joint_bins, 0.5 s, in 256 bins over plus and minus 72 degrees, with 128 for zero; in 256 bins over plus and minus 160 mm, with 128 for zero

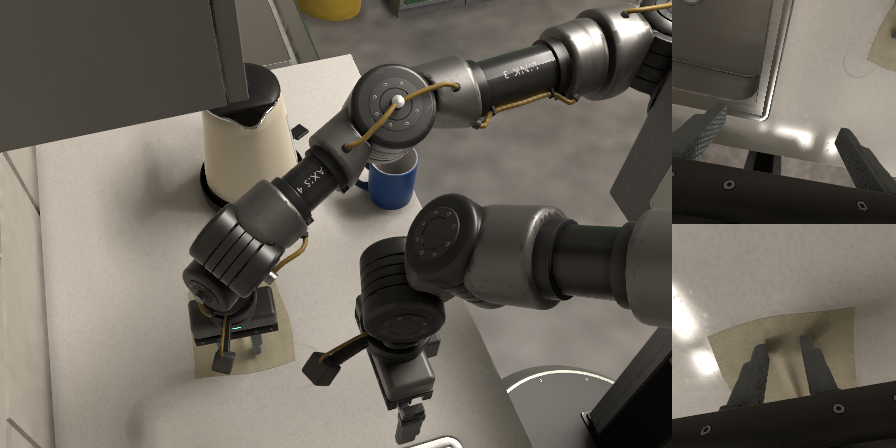R joints 92 1 -120 39 -72 24 45, 676 -166 22, 0 0 -100, 100 -7 0, 32. L joints 135 -10 -141 92 -29 42 -165, 528 17 203, 0 0 -100, 0 -100 0, 110. Torso joints 781. Camera 675 306 953, -17 -56 -81, -96 29 0

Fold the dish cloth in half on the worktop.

126 126 126 124 129 129 127 29 128 128 128 127 128 128 128 255 128
